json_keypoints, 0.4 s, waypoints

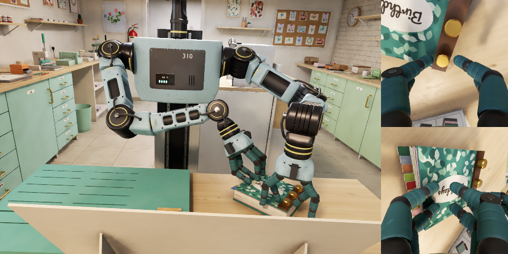R 390 248 59, 39 51 -76, 47 61 64, 14, tips 19 -15 131, 19 15 131, -19 15 131, -19 -15 131. L 515 299 57, 0 0 -100, 42 91 0, 28, tips 18 20 131, 19 -24 131, -19 -56 131, -19 56 131. Base. Camera 1062 40 441, -94 2 -33, 0 100 4
{"right": {"points": [342.9, 186.3, 150.7, 382.1, 237.4, 48.0, 397.9, 258.0, 69.9], "thumb": [18.6, -15.0, 131.1], "index": [18.6, 15.2, 130.6], "middle": [-18.6, 15.3, 130.9], "ring": [-18.6, -15.0, 131.1]}, "left": {"points": [514.7, 299.5, 176.7, 525.2, 320.8, 56.7, 505.3, 277.6, 56.7], "thumb": [18.3, 20.2, 131.0], "index": [18.6, -23.5, 131.2], "middle": [-18.6, -56.0, 130.7], "ring": [-18.6, 56.1, 131.0]}, "base": [0.0, 0.0, 0.000]}

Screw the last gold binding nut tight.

{"right": {"points": [344.7, 186.7, 140.2, 380.3, 232.6, 32.5, 402.8, 261.8, 63.1], "thumb": [18.5, -29.0, 134.0], "index": [18.6, 14.7, 130.6], "middle": [-18.6, 14.4, 130.8], "ring": [-18.6, -35.1, 135.1]}, "left": {"points": [516.6, 303.5, 175.4, 523.4, 326.1, 55.4, 510.7, 280.3, 55.5], "thumb": [18.2, 20.1, 131.0], "index": [18.6, -24.5, 131.9], "middle": [-18.6, -56.5, 130.6], "ring": [-18.6, 56.3, 130.9]}, "base": [0.1, 0.1, 0.000]}
